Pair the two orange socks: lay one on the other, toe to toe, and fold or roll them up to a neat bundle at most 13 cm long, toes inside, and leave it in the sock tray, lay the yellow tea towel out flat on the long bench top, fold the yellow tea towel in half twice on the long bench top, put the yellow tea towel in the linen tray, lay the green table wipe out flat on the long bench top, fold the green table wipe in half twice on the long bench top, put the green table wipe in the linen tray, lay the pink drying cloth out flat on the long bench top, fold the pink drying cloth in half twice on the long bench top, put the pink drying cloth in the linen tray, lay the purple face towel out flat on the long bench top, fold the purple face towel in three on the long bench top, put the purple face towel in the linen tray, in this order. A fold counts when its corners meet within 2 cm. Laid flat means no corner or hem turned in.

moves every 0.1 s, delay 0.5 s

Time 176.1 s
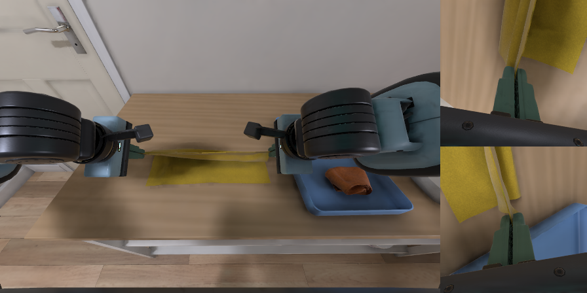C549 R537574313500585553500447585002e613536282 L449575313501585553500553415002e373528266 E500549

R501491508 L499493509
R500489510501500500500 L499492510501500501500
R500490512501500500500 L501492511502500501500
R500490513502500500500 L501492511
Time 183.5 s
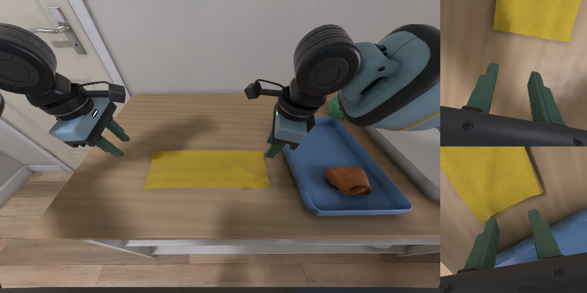C549 R531572313496599511536491593040e606533286 L437570315511598514500514401036e370527262 E500549

R479502499498517500500 L493497500500501499500
R479503500498518500500 L493497500500501499500
R479503500497518501504 L493497500500500499500
R479503500497518501500 L493497500500500498500
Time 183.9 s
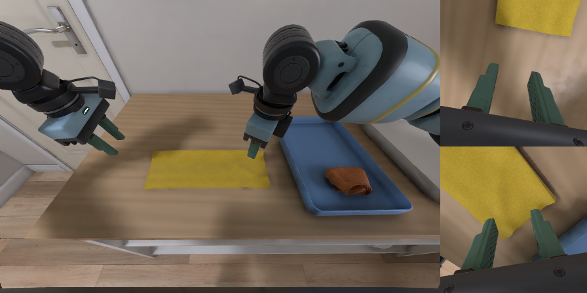C549 R522572313499600508557494582040e596531291 L435569315513598514501514401036e368528259 E500549

R479503500498518500500e480497505 L493497500
R479504499498517500500 L493497500500500499500
R479505499498517500500 L493496500500500498500
R478507500499518500500 L494495501500500497500
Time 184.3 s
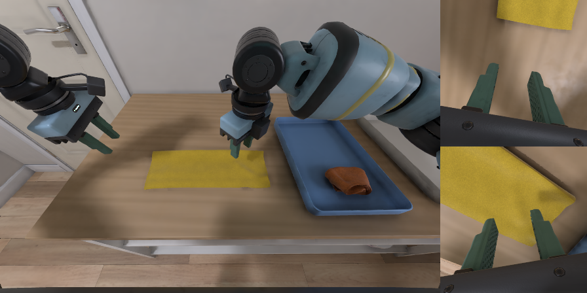C549 R513573313500600504577497564042e587532295 L432568315515598514500514401036e367528257 E500549

R477511500500518500500 L493496501500500497500
R477516500500518501500 L493497500500501497500
R479519500500518501500 L493497500500501497500
R485522500500516500500 L492497500500500497500
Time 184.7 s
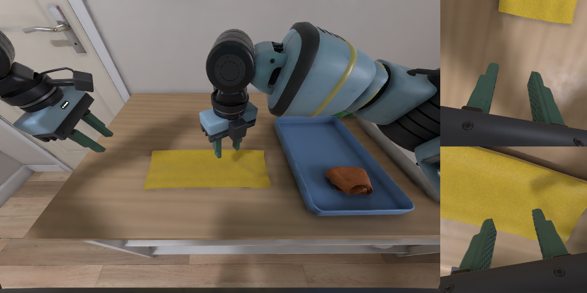C549 R503574313501600501591499542044e578531296 L429566314517597514500514401036e365528254 E500549

R491524500500514500500 L491497500500500497500
R497521501e498508500 L493499500
R499516500 L496500501500500499500
R500510500501500500500 L498500500500500499500
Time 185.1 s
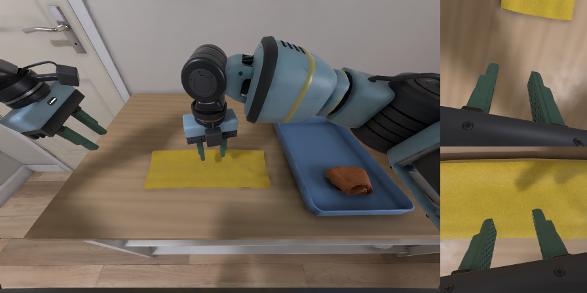C549 R493580313501600500599499515044e569534298 L426564315522597514500514401036e364529252 E500549

R500508499
R500506499 L500500500
R501506500
hold
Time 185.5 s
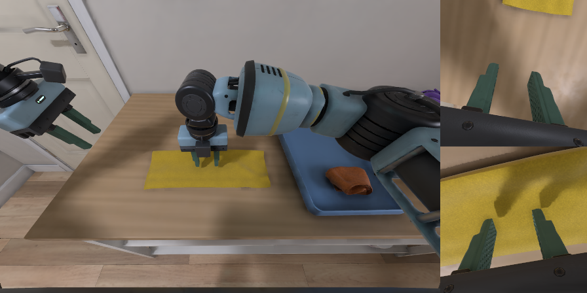C549 R491590313501600500600499503044e567538298 L423564315525596514500514401036e362530249 E500549

R500501500
hold
hold
R500501500500500500495
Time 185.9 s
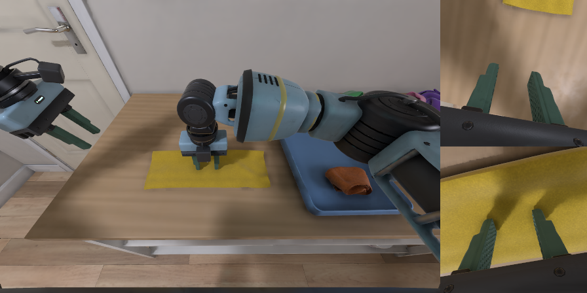C549 R491593313501600500600499503044e567540298 L423564315526596514500514401036e362530249 E500549

hold
hold
hold
hold
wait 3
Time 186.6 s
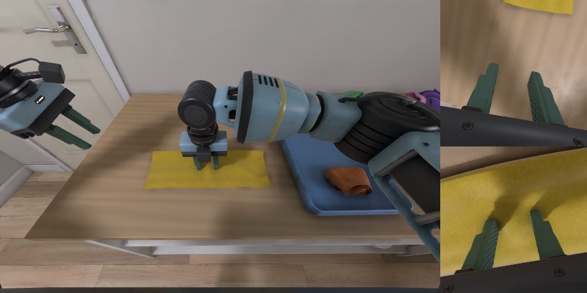C549 R491593313501600501600499503039e567540298 L423564315526596514501514401036e362530249 E500549

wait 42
R500501500500500500494
hold
hold
hold
R501501500500500500495
hold
R500501500499500500497
hold
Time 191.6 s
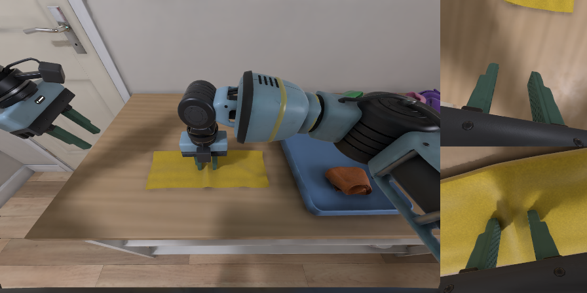C549 R491593313501600501600499503033e567540298 L423564315526596514501514401036e362530249 E500549

R500501500500500500497
hold
R500501500500500499497
hold
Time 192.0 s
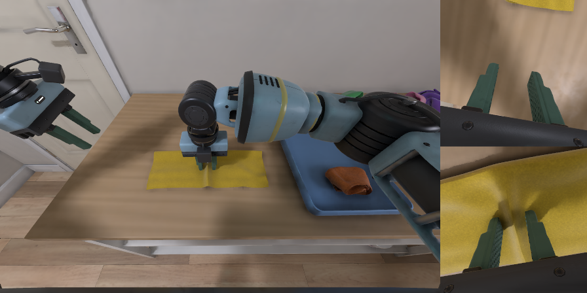C549 R491593313500600500600500503025e567540298 L423564315526596514500514401036e362530249 E500549

R500501500500500500497
hold
R500501500500500500497
hold
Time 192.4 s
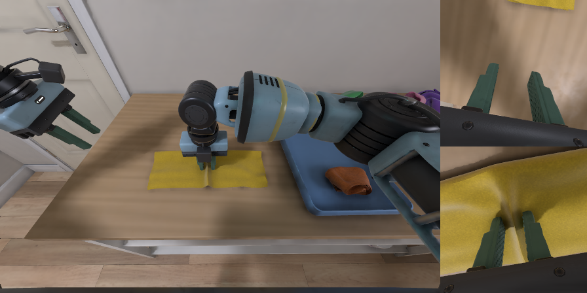C549 R491593313501600500600499503020e567540298 L423564315526596514501514401036e362530249 E500549

R500501500500500500497
hold
R500501500500500500497
hold
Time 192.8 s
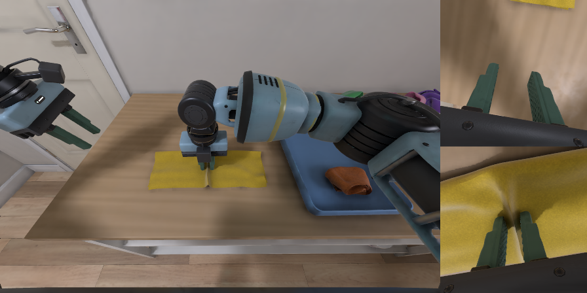C549 R491593313501600500600499503014e567540298 L423564315526596514500514401036e362530249 E500549

R500501500500500500497
hold
R500501500500500500505
hold
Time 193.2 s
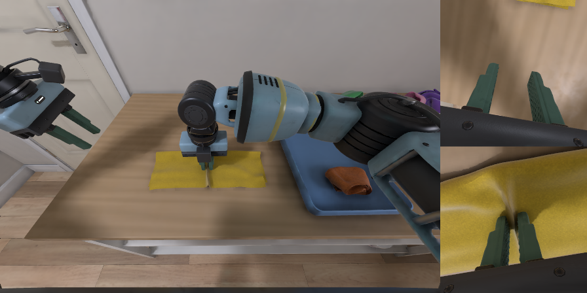C549 R491593313501600500600499502007e567540298 L423564315526596514501514401036e362530249 E500549

R500501500500500500495
hold
hold
hold
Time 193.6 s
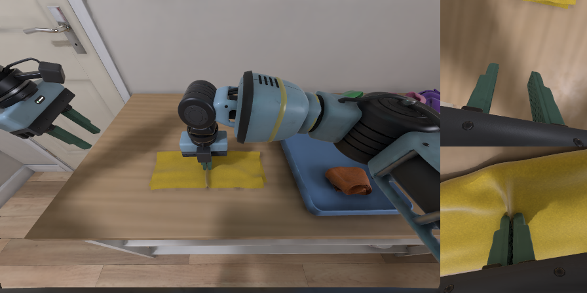C549 R491593313501600500600499502005e567540298 L423564315526596514501514401036e362530249 E500549

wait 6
R500501500500500500515
R500501500500500500507
hold
R500501500500500500497
hold
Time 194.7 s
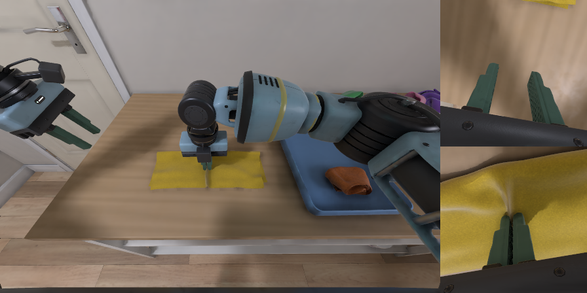C549 R491593313500600500600499502002e567540298 L423564315526596514501514401036e362530249 E500549

R501501500500500500505
R501501500500500499511
hold
hold
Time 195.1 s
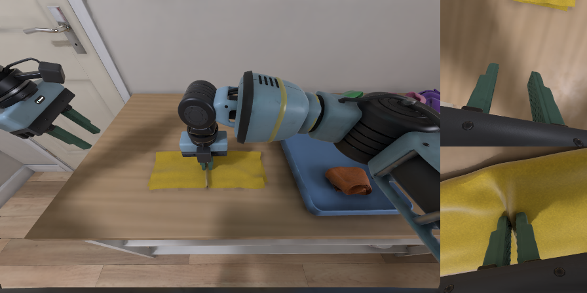C549 R491593313500600501600500502004e567540298 L423564315526596514501514401036e362530249 E500549

hold
R500501500499500500507
hold
hold
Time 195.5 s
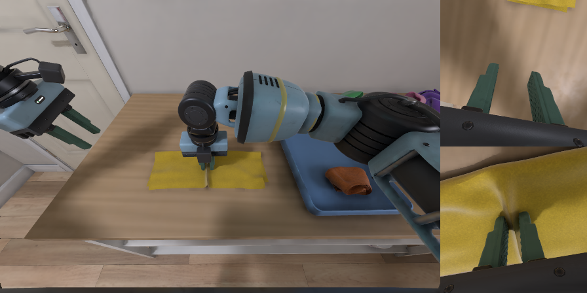C549 R491593313501600501600499502015e567540298 L423564315526596514501514401036e362530249 E500549

hold
R499501500500500500508
hold
hold
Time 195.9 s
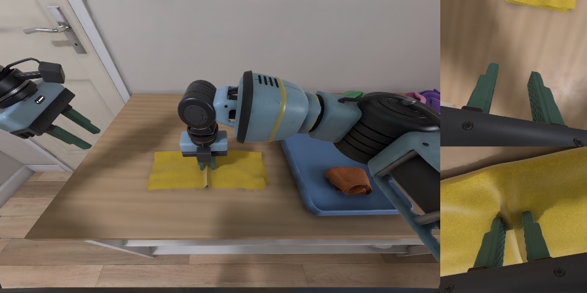C549 R491593313501600500600499502021e567540298 L423564315526596514501514401036e362530249 E500549

hold
R500501500500500500507
hold
hold
hold
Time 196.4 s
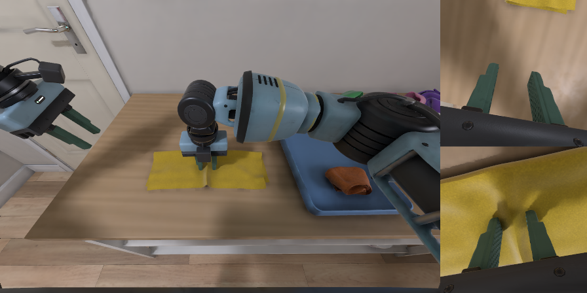C549 R491593313501600500600499502029e567540298 L423564315526596514501514401036e362530249 E500549

R500501500500500500508
hold
hold
hold
hold
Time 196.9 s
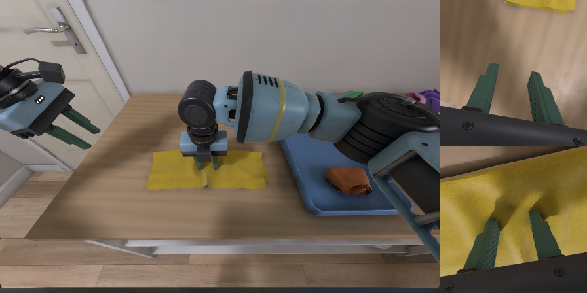C549 R491593313501600500600499502042e567540298 L423564315526596514501514401036e362530249 E500549

hold
R500498500
R500493500
R500488500500500500518
R500485499
R500488499
hold
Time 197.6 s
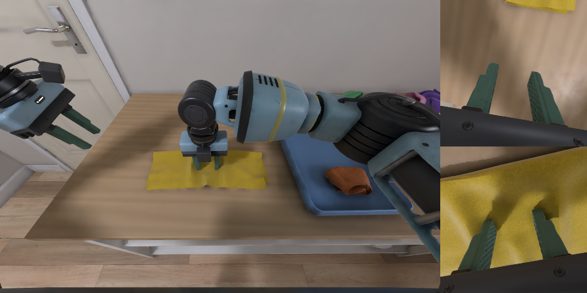C549 R491592313501600500600499502044e567540298 L423564315526596514501514401036e362530249 E500549

hold
hold
hold
hold
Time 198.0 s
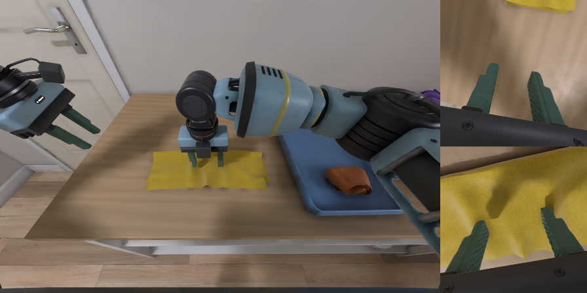C549 R491587313501600500600499502062e567537298 L423564315526596514501514401036e362530249 E500549

R500504500
R500507500
R500509501
R500509501
R500509501
R500508500
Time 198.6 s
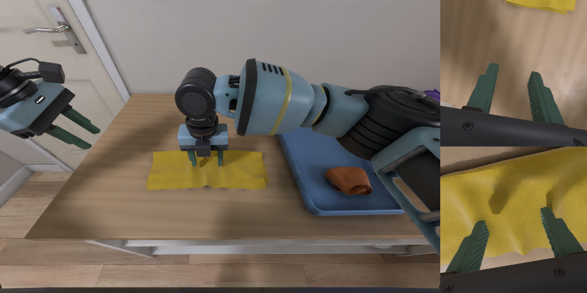C549 R491588313501600500600499502062e567537298 L423564315526596514501514401036e362530249 E500549

R500508500e501501500
R500508500
hold
hold
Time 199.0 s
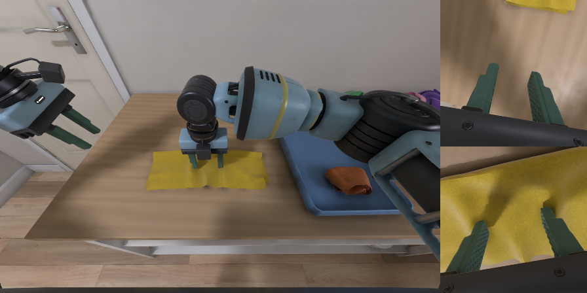C549 R491591313501600500600499502062e567540298 L423564315526596514501514401036e362530249 E500549

hold
R500507500500500500495
hold
hold
